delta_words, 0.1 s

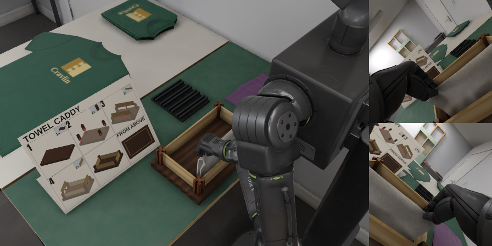R 205 935 869, -25 94 24, -68 -35 65, 1, tips 12 26 105, 15 39 104, 3 39 106, -11 38 102, -24 40 91. L 74 936 731, -26 94 24, 68 35 -64, 0, tips 12 -27 105, 16 -40 105, 3 -40 106, -11 -38 102, -24 -40 92. Base. Camera 1106, 0 74 67, 100 0 0

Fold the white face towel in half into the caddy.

R left 18 down 31 away 17 tipaway 0 close 1t502518494i501491496m501494497r500500500l500500500 L left 19 down 31 away 17 tipright 1 close 1t502484495i500510497m501506496r500499500l500499500 B500500500
